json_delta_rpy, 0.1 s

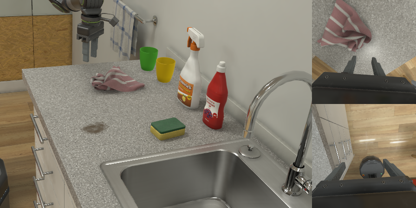R 612 115 1051, 0 0 -100, 0 -100 0, 110. L 510 520 1032, 0 0 -100, 69 -73 0, 44. Camera 1968 67 1643, -79 40 -46, 41 91 9

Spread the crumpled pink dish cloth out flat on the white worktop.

{"left": {"position": {"x": 10.5, "y": 4.4, "z": -3.8}, "rotation": {"roll": 0.0, "pitch": 0.0, "yaw": 3.2}}}
